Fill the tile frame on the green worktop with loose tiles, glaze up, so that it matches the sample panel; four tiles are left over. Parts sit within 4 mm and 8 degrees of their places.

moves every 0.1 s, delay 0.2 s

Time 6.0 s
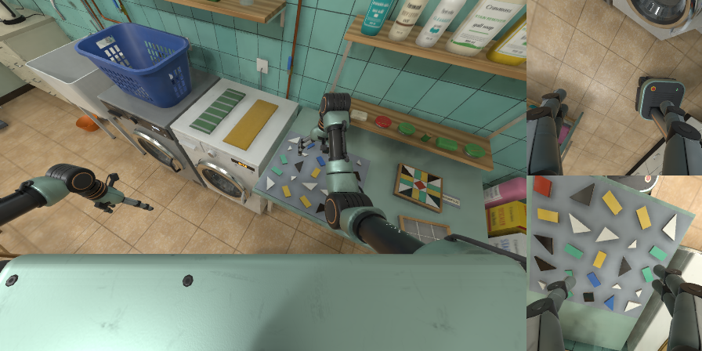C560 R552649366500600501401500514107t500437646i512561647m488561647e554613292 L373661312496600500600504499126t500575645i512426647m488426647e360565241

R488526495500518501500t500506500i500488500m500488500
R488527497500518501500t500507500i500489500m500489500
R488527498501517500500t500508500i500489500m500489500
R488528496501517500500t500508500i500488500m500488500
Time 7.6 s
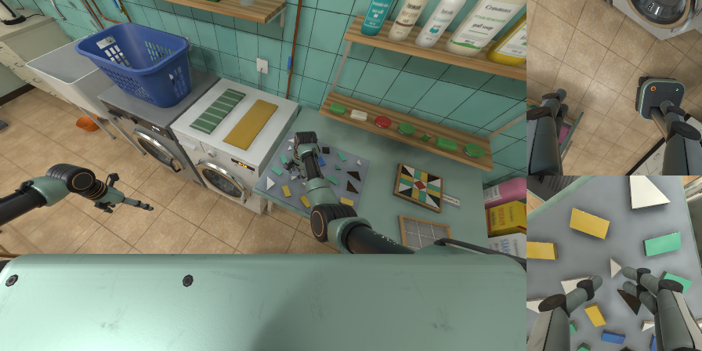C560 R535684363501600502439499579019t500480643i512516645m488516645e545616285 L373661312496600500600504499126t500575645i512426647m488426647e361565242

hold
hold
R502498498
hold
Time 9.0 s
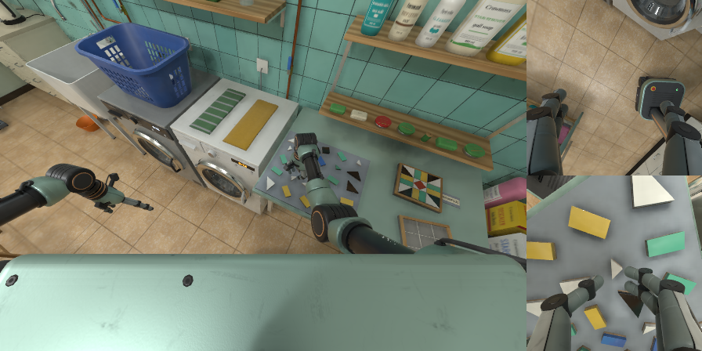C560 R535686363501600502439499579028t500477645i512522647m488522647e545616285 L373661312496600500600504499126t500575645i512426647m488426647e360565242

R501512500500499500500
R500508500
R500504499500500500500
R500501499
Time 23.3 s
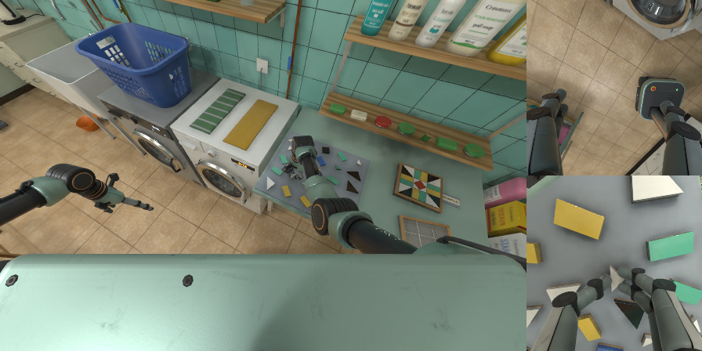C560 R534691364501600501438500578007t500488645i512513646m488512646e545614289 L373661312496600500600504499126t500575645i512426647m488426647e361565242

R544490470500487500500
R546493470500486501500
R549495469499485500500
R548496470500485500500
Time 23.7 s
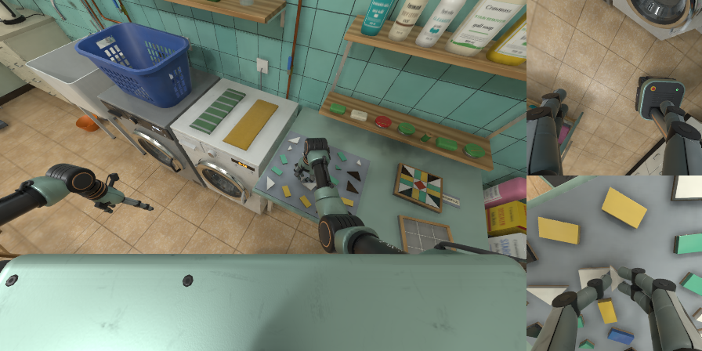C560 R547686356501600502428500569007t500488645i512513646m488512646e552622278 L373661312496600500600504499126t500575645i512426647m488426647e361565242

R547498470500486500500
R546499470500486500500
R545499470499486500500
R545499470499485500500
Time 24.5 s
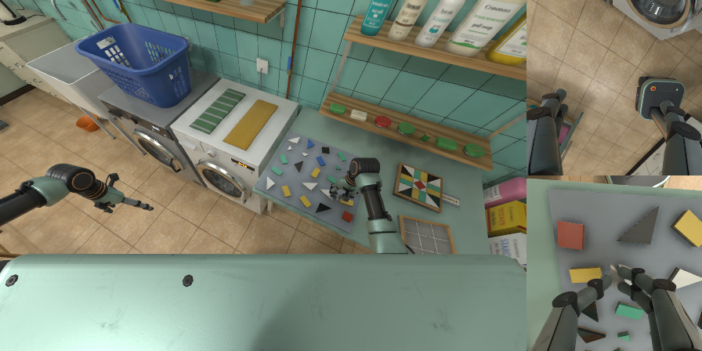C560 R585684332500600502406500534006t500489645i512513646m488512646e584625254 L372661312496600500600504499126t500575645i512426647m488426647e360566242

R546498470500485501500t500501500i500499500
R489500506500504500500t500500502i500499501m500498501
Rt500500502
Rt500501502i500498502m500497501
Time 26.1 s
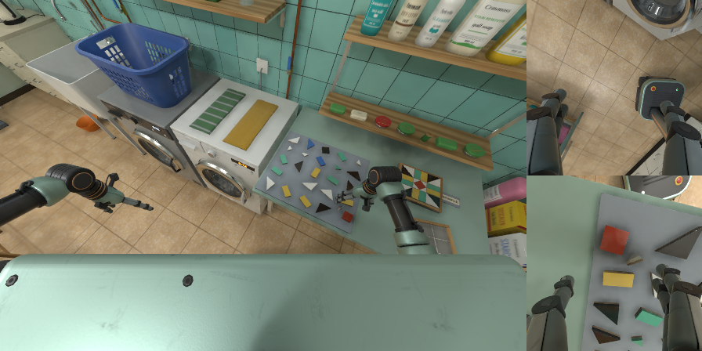C560 R597684324500600502403500523119t500431648i512569648m488565650e597620247 L372661312496600500600504499126t500575645i512426647m488426647e360566242

Rt500512499i500489499m500489499
Rt500512500
R501499499t500512500i500490500m500489500
Rt500508500i500489500m500488500
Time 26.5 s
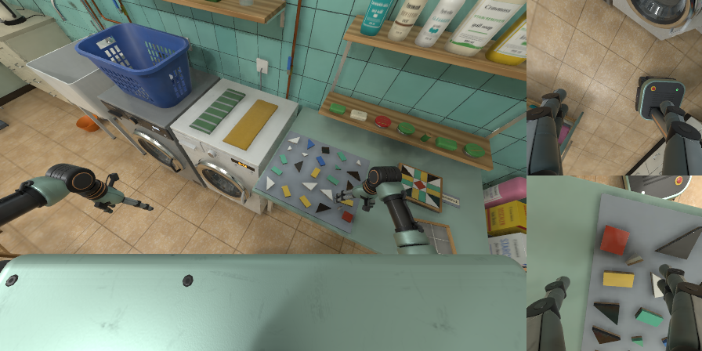C560 R597684324500600502403500523120t500430646i512568647m488568647e597620247 L372661312496600500600504499126t500575645i512426647m488426647e360566242

Rt500507500i500488500m500488500
Rt500505500i500489500m500488500
Rt500505500i500489499m500488497
Rt500506500i500488494m500488492
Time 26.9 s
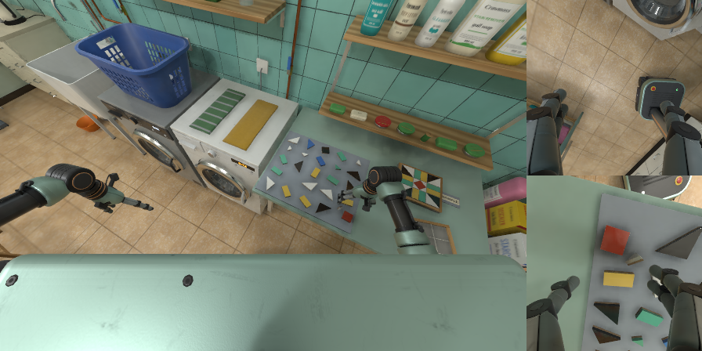C560 R597684324500600502403500523094t500443646i512554647m488553647e597620247 L372661312496600500600504499126t500575645i512426647m488426647e360566242

Rt500508500i500488490m500487487
Rt500509498i500487485m500488486
Rt500509495i500489489m500490491
Rt500509492i500492493m500497496
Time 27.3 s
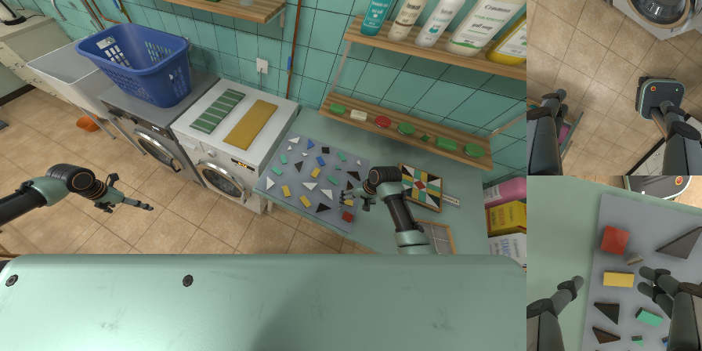C560 R597684324500600502403500523072t500449646i512539642m488537640e597620247 L372661312496600500600504499126t500575645i512426647m488426647e360566242

Rt500510489i500497498m500497499
Rt500512488i500498499
Rt500510491
Rt500503500i500498499m500498499
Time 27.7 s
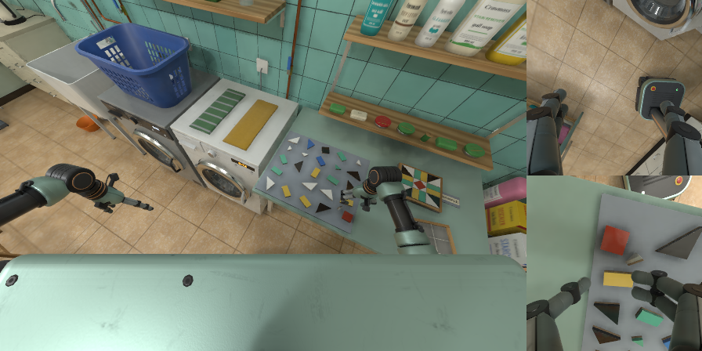C560 R597684324500600502403500523050t500461638i512529631m488529631e597620247 L372661312496600500600504499126t500575645i512426647m488426647e360566242

Rt500493505i500499500m500499500
Rt500498500
Rt500502496
Rt500505495
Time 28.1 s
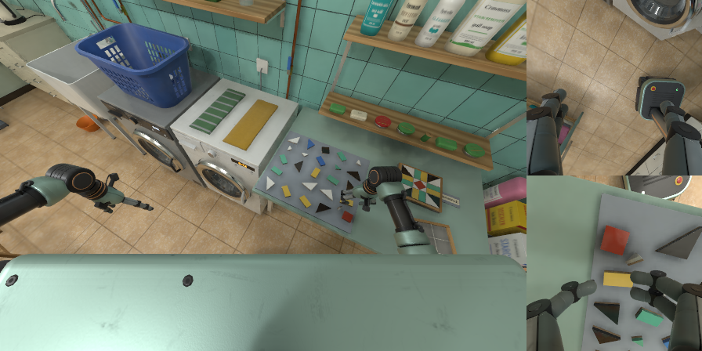C560 R597684324500600502403500523042t500468633i512527630m488527630e597620247 L372661312496600500600504499126t500575645i512426647m488426647e360566242

Rt500504498
Rt500503500
Rt500502500
hold
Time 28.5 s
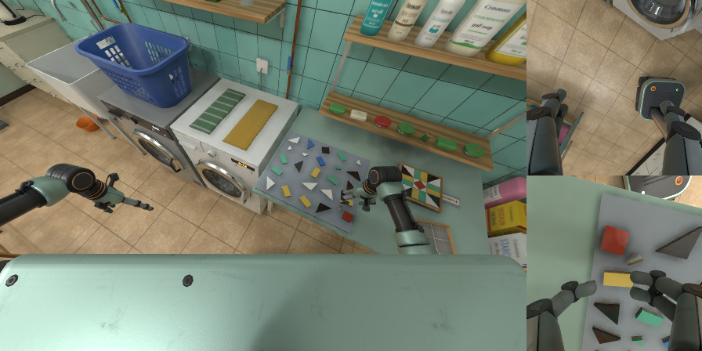C560 R597684324500600502403500523039t500471630i512527630m488527631e597620247 L372661312496600500600504499126t500575645i512426647m488426647e360566242

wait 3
R500500499
hold
hold
R500499500500502500500
R499498502500505500500
R498498505500510500500
R498498508500514500500
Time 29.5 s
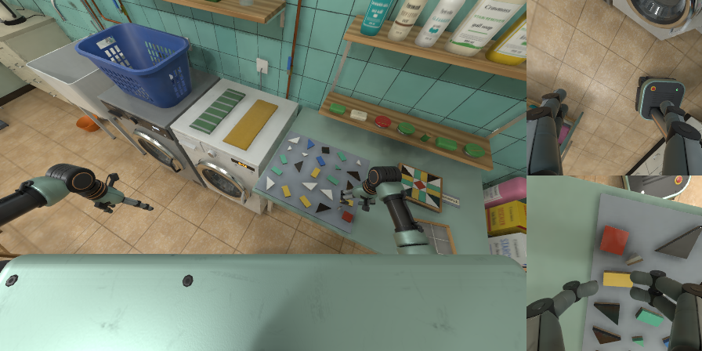C560 R596684325500600502403500525038t500472629i512527630m488527631e596620247 L372661312496600500600504499126t500575645i512426647m488426647e360566242

R498499510500518500500
R498499510500519500500
R496499511501520500500
R496499511500521500500
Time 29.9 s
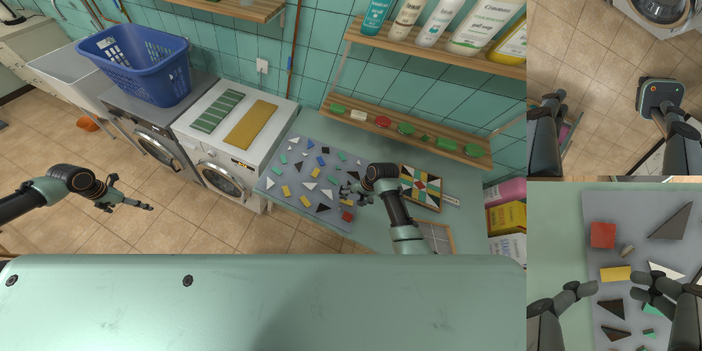C560 R595684328500600502410500544038t500472629i512527630m488527631e594621250 L372661312496600500600504499126t500575645i512426647m488426647e360566242

R496499511500520500500
R496500511500520500500
R497500511501520500500
R497499511500520500500
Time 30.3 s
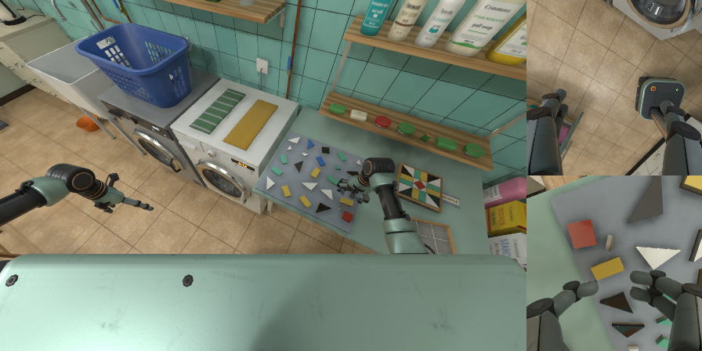C560 R592684334501600501427500568038t500472629i512527630m488527631e591622255 L372661312496600500600504499126t500575645i512426647m488426647e360566242

R497499510500520500500
R497499510500520500500
R497500511501520500500
R497500512501520500500
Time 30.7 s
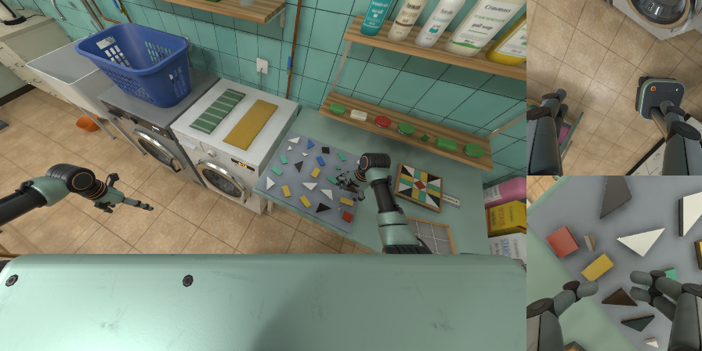C560 R591684339501600501449500586038t500472629i512527630m488527631e588622260 L372661312496600500600504499126t500575645i512426647m488426647e360566242

R497500511500520500500
R497499511500521500500
R496499511500520500500
R497499512500520500500
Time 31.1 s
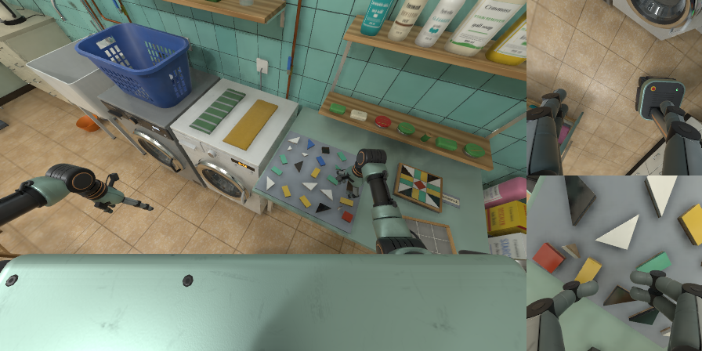C560 R589684345502600501475500597038t500472629i512527630m488527631e585622265 L372661312496600500600504499126t500575645i512426647m488426647e360566242

R498500512500520500500
R498500511501520500500
R497501510501520500500
R497501510500520500500
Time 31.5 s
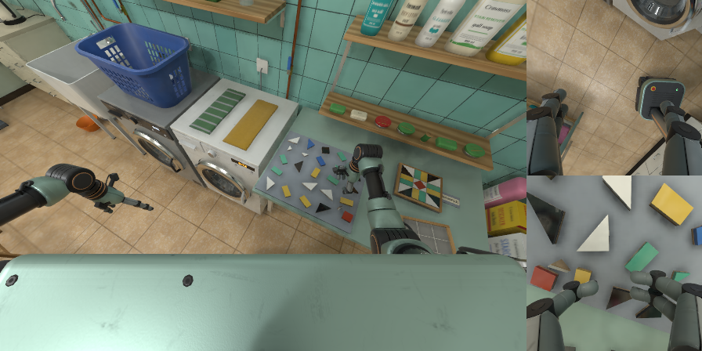C560 R588684350502600500504500600038t500472629i512527630m488527631e582621271 L372661312496600500600504499126t500575645i512426647m488426647e360566242

R496501511500520500500
R496501511500520500500
R496502511501521500500
R497503511501520500500
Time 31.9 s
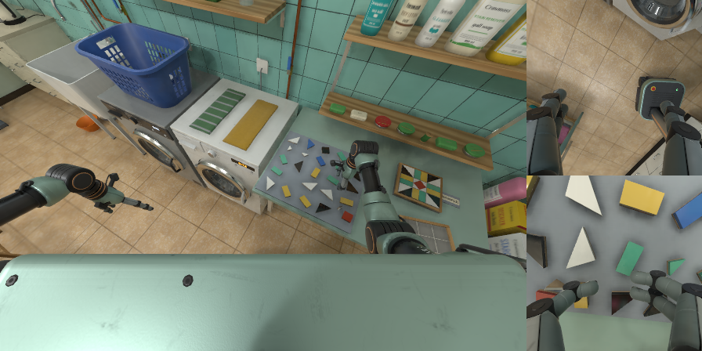C560 R586685356502600500532500595038t500472629i512527630m488527631e580620275 L372661312496600500600504499126t500575645i512426647m488426647e360566242

R498505511500519500500
R497508510500519500500
R498511507500515500500
R498512504500509500500
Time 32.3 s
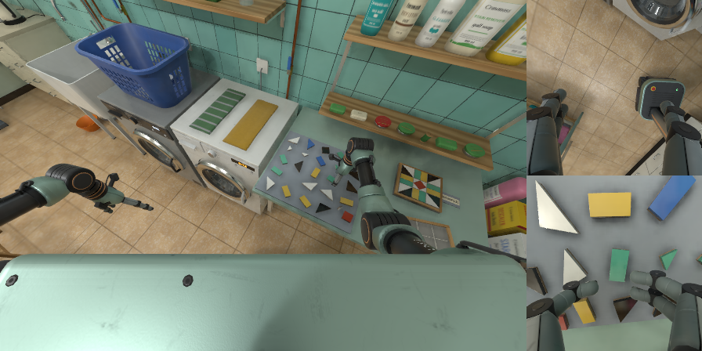C560 R585687361502600499558500582038t500472629i512527630m488527631e577618281 L372661312496600500600504499126t500575645i512426647m488426647e360566242

R500509502501504500500
R501506500
hold
R501500499500500500500
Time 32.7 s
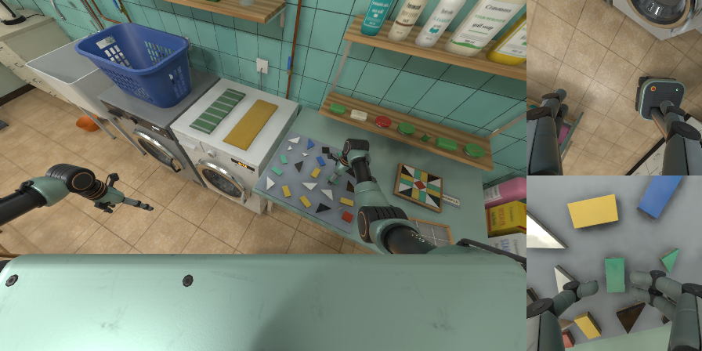C560 R584691363502600499567499574038t500472629i512527630m488527631e576616284 L373661312496600500600504499126t500575645i512426647m488426647e360565242

hold
hold
R500501499
R501503499
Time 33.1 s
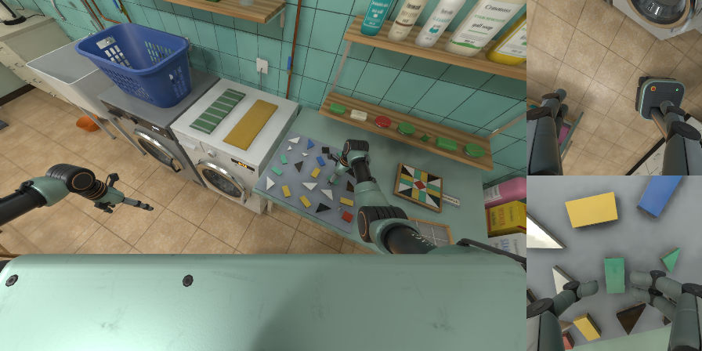C560 R585692363502600499567499574038t500472629i512527630m488527631e575616284 L372661312496600500600504499126t500575645i512426647m488426647e360565242

R501506500
R501509500
R501510500
R501510499
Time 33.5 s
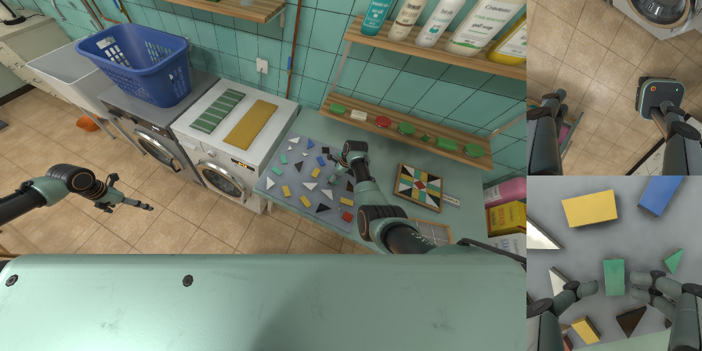C560 R585694364502600499567499574038t500472629i512527630m488527631e575616285 L372661312496600500600504499126t500575645i512426647m488426647e360565242

R501507500
R501505500
hold
hold
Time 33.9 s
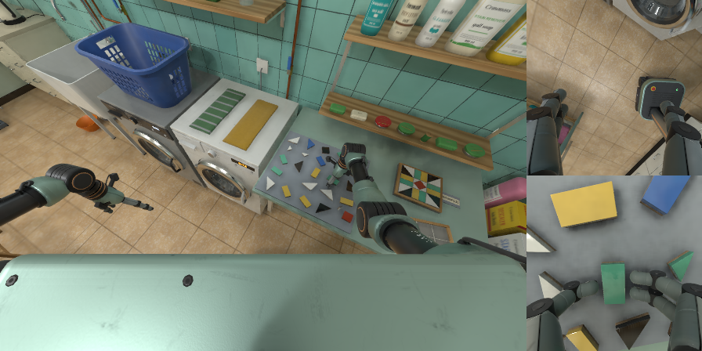C560 R585697364502600499567499574038t500472629i512527630m488527631e575615287 L373661312496600500600504499126t500575645i512426647m488426647e360565242

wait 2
R501500499
R501501499
R500501499
R500501499
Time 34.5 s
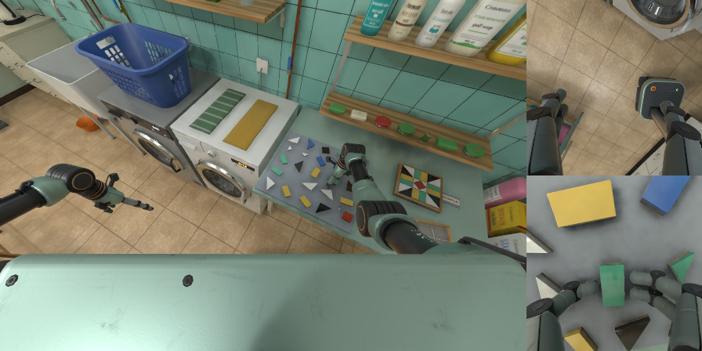C560 R585698364502600499567499574038t500472629i512527630m488527631e575614288 L372661312496600500600504499126t500575645i512426647m488426647e360565242

hold
R501501498
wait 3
Rt500504500i500495500m500495500
hold
Rt500504500
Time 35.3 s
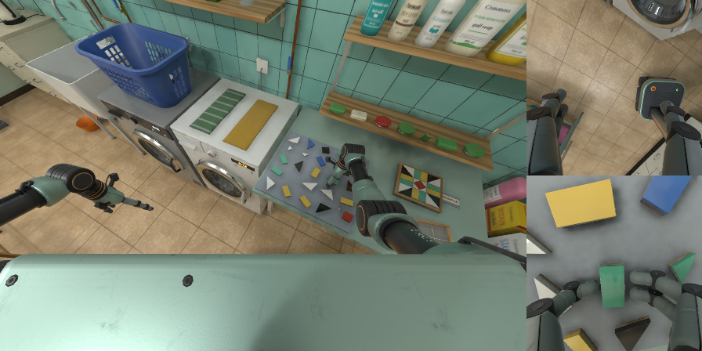C560 R585699364502600500567499574038t500472629i512527630m488527630e575614288 L373661312496600500600504499126t500575645i512426647m488426647e360566242

Rt500503500i500495500m500495500
Ri500495500m500495500
Rt500502500
Rt500498500i500495500m500495500
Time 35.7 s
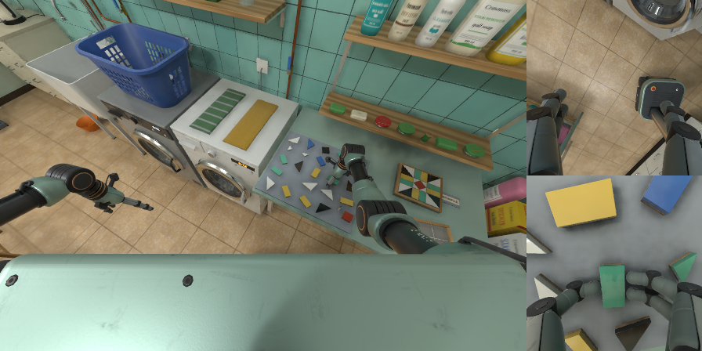C560 R585699364502600499567499574029t500476629i512522630m488522630e575614288 L373661312496600500600504499126t500575645i512426647m488426647e360566242

R501499499t500500499i500499500m500499500
R501498499t500502499i500499499m500499499
R501496499
R501493499t500505499i500498499m500498499
R501491498
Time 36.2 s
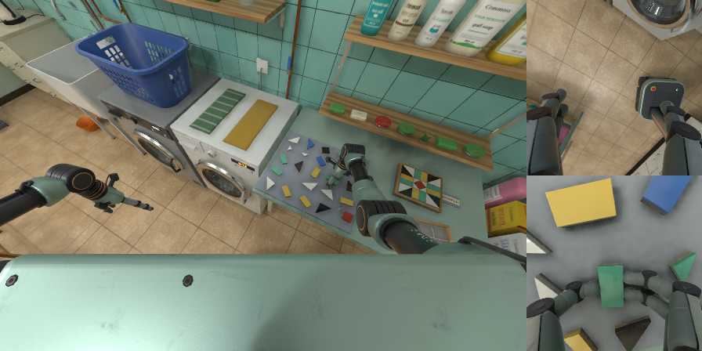C560 R585699364502600499567499574026t500475629i512519630m488519630e574614288 L372661312496600500600504499126t500575645i512426647m488426647e360566242

R501490499
R501490499i500497499m500497499
R500492499
R500495499
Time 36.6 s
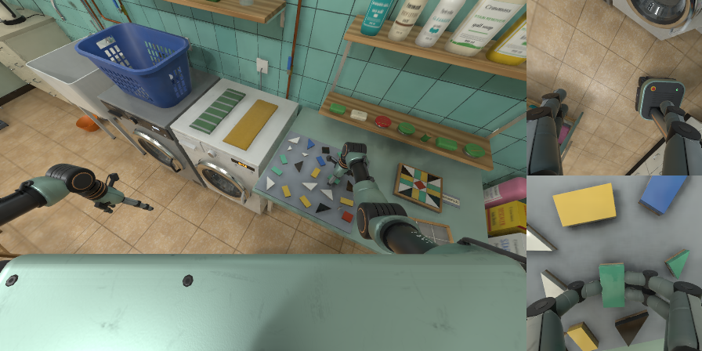C560 R585696364502600499567499574025t500477629i512519630m488519630e575615286 L373661312496600500600504499126t500575645i512426647m488426647e360565242

hold
hold
hold
R503499497
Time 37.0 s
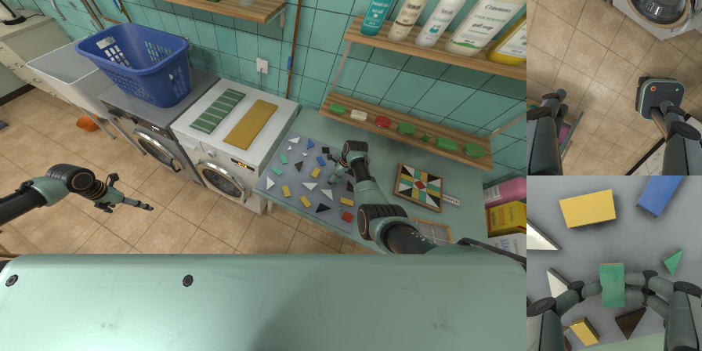C560 R585694364502600499567499574025t500477629i512519630m488519630e575615285 L372661312496600500600504499126t500575645i512426647m488426647e360565242

R506499494
R510499489500498500500
R514498485500497500500
R517498482500497500500
R518499480500497500500
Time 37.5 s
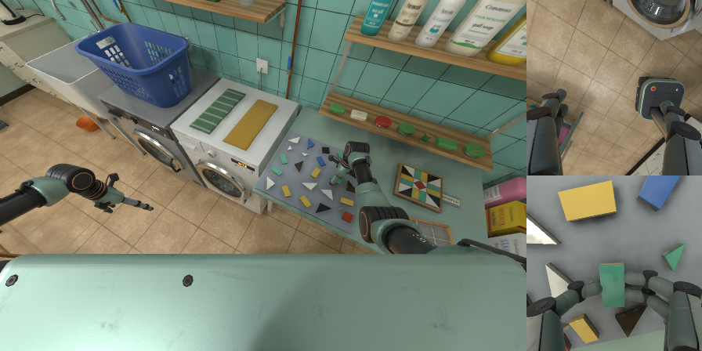C560 R587694362502600499567499575025t500477629i512519630m488519630e577616283 L373661312496600500600504499126t500575645i512426647m488426647e360565242

R518499479500497500500
R518499479500496500500
R519499479500496500500
R520499480500496500500
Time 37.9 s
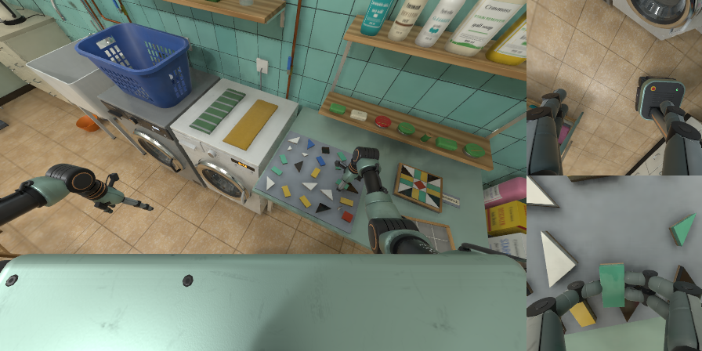C560 R594693354502600499563499577025t500477629i512519630m488519630e582619276 L372661312496600500600504499126t500575645i512426647m488426647e360565242

R519499480500497500500
R517499480500497501500
R517499479500497501500
R518499480500496500500
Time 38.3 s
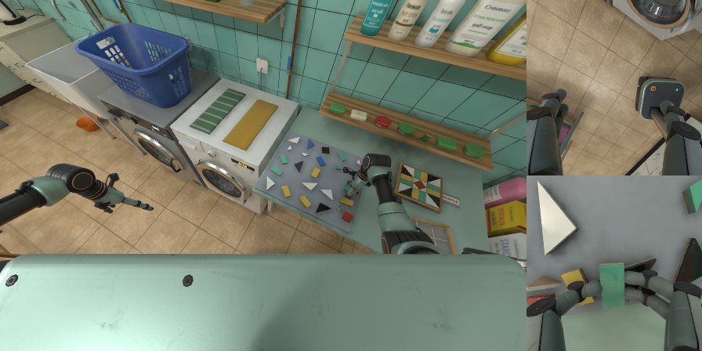C560 R601693346502600500559499581025t500477629i512519630m488519630e589619268 L372661312496600500600504499126t500575645i512426647m488426647e360566242

R518499480500496500500
R519500479500496500500
R519499479500497500500
R519498479500497500500
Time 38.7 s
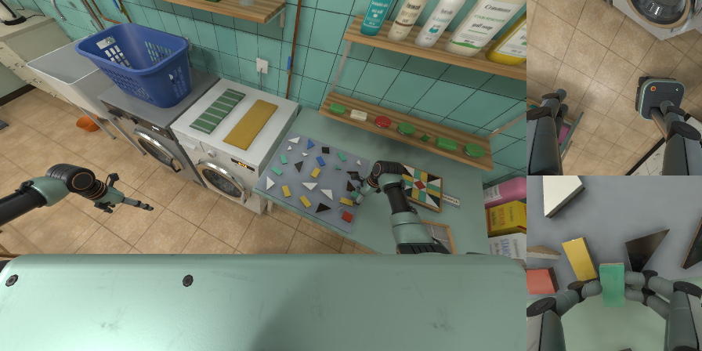C560 R608693338502600500555499584025t500477629i512519630m488519630e596618260 L372661312496600500600504499126t500575645i512426647m488426647e360566242

R518498479500496500500
R518499479500496500500
R518499479500496500500
R518498479500496500500
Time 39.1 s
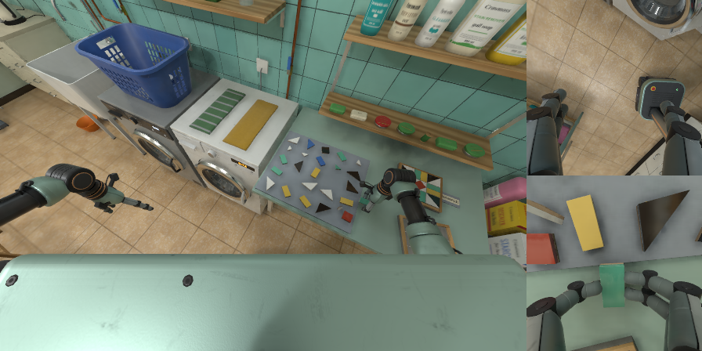C560 R615693330502600500550499586025t500477629i512519630m488519630e603615253 L372661312496600500600504499126t500575645i512426647m488426647e360566242

R518499479500497500500
R519499479500497500500
R519500480500497501500
R518499480500496501500
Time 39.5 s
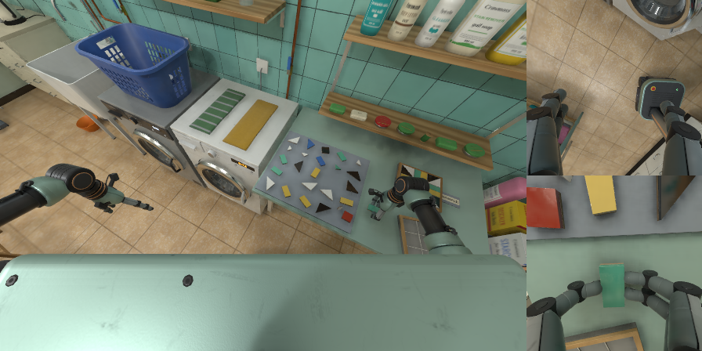C560 R622693322503600500546499589025t500477629i512519630m488519630e610611246 L372661312496600500600504499126t500575645i512426647m488426647e360566242

R518500479500496500500
R518499479500496500500
R517499479500497500500
R517499479500497500500
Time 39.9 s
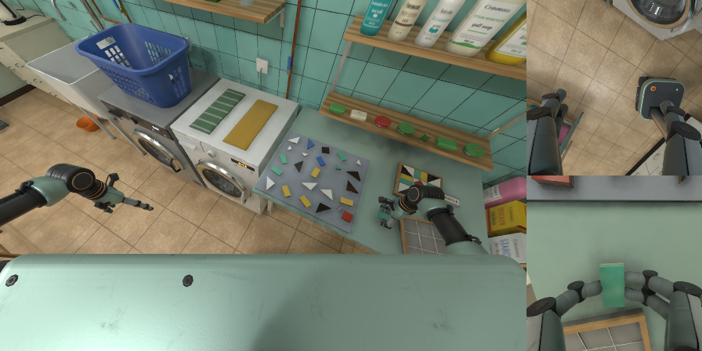C560 R630693314502600500541499591025t500477629i512519630m488519630e616605240 L372661312496600500600504499126t500575645i512426647m488426647e360566242

R517499480500496500500
R518499480500496500500
R518499479500497500500
R518499479500497500500
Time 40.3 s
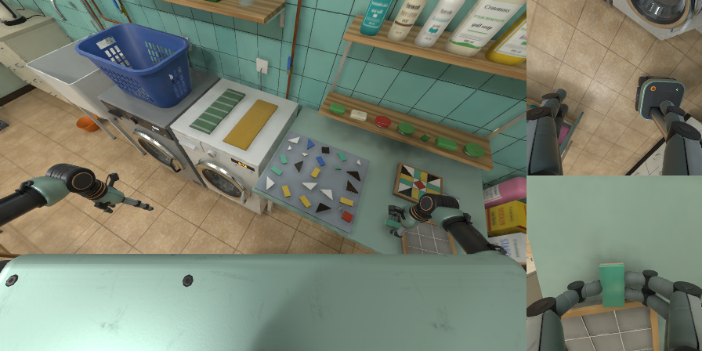C560 R637693306502600500536499593025t500477629i512519630m488519630e621598236 L372661312496600500600504499126t500575645i512426647m488426647e360566242

R518499479500496500500
R518499479500496500500
R519499478500496500500
R519499478500497500500
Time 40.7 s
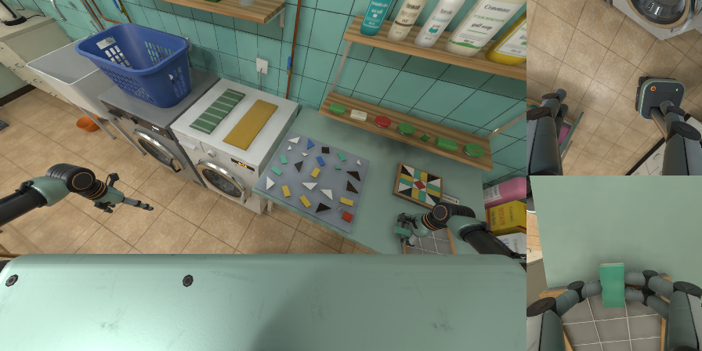C560 R644693297502600500532499595025t500477629i512519630m488519630e625592233 L372661312496600500600504499126t500575645i512426647m488426647e360566242

R517499480500497500500
R514499483500497500500
R510498487
R507499491500499500500
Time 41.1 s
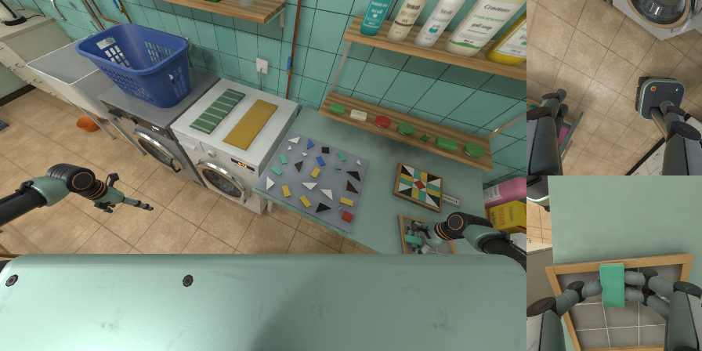C560 R652693289502600500527499596025t500477629i512519630m488519630e629585231 L372661312496600500600504499126t500575645i512426647m488426647e360566242

R504499495500499500500
hold
hold
hold
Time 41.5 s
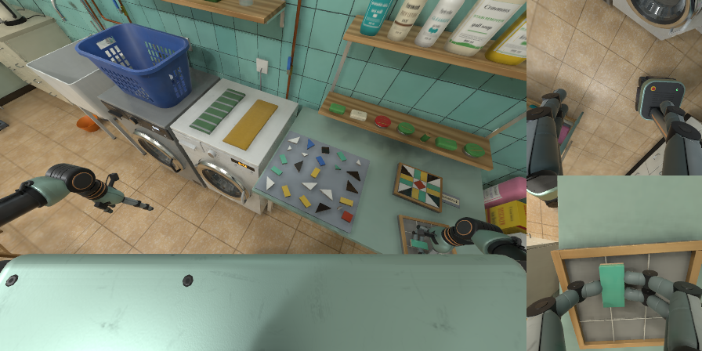C560 R655693285502600500525499597025t500477629i512519630m488519630e630583231 L372661312496600500600504499126t500575645i512426647m488426647e360566242

hold
hold
R499499499
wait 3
R500500500
R499501501
R499503502
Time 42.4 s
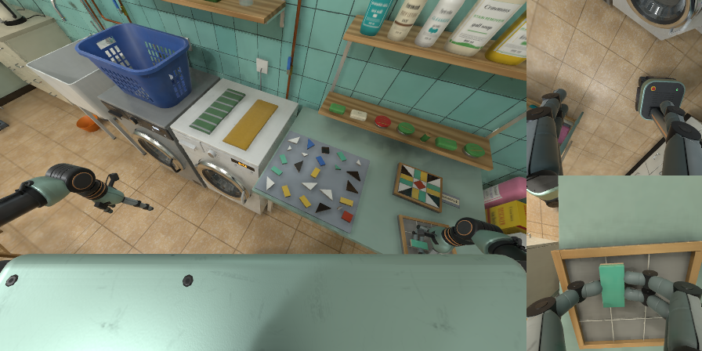C560 R655692285502600500525499597025t500477629i512519630m488519630e630583230 L372661312496600500600504499126t500575645i512426647m488426647e360566242

R499504503500499500500
R498505503
R498504503
R499503502
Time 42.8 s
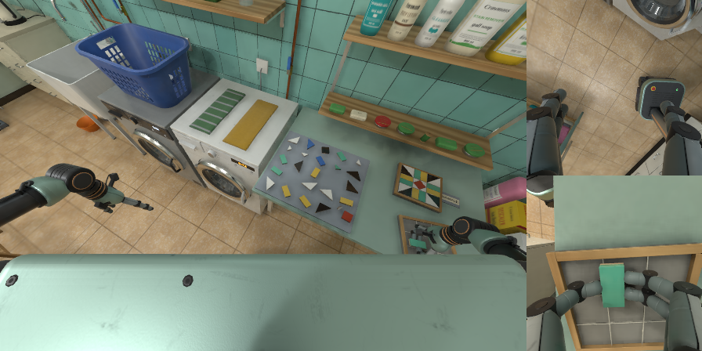C560 R654694287502600500524499597025t500477629i512519630m488519630e628585231 L372661312496600500600504499126t500575645i512426647m488426647e360566242

R500502501
hold
hold
hold
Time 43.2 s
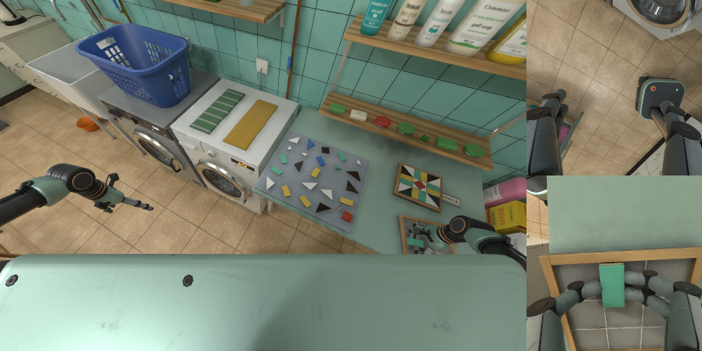C560 R654696288502600500524500597025t500477629i512519630m488519630e627589231 L372661312496600500600504499126t500575645i512426647m488426647e360566242

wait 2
R500500499500499500500
R500501499
R499501499
R499501498
hold
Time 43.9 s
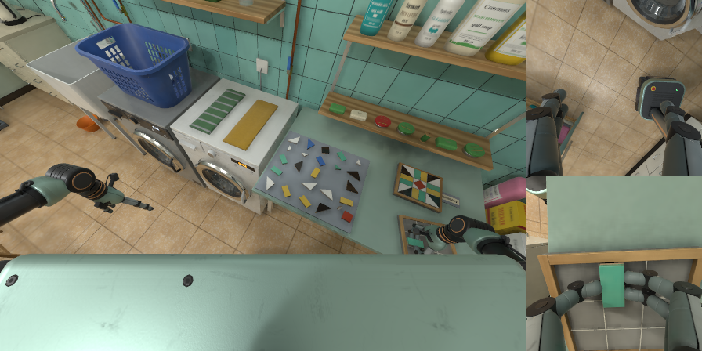C560 R654696288502600500523500597025t500477629i512519630m488519630e627589231 L372661312496600500600504499126t500575645i512426647m488426647e360566242

hold
R500500499
hold
hold
hold
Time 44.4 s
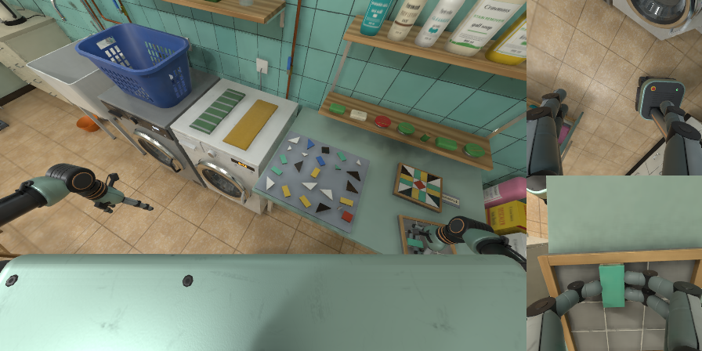C560 R654696287502600500523500597025t500477629i512519630m488519630e626590231 L372661312496600500600504499126t500575645i512426647m488426647e360566242

Rt500501500i500498500m500498500
Rt500500501i500499500m500499500
Rt500498500i500502500m500502500
Rt500497500i500503500m500503500
Rt500496499i500505499m500505499
Ri500504500m500504500
